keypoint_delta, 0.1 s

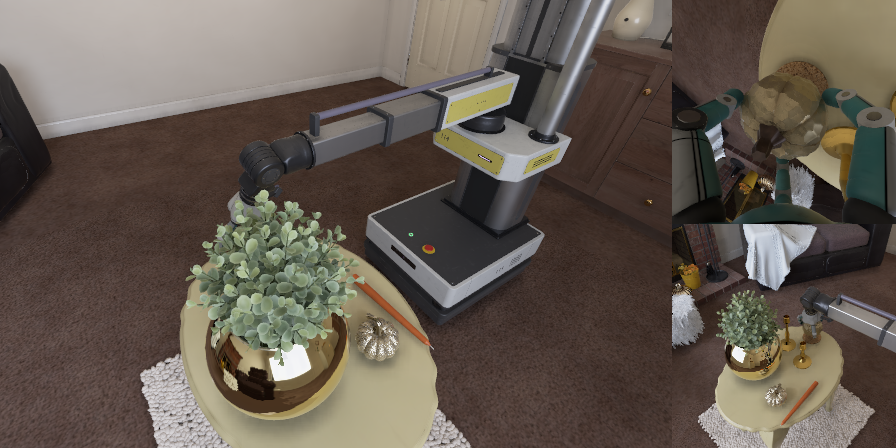R -208 612 680, -31 94 15, 37 27 -89, 98, tips 0 -58 147, 49 27 147, -50 27 147. Camera 1198, 3 64 77, 100 -5 0

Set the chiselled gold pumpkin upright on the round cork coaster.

R502528499503501488492495514t500508500i485493500m515493499
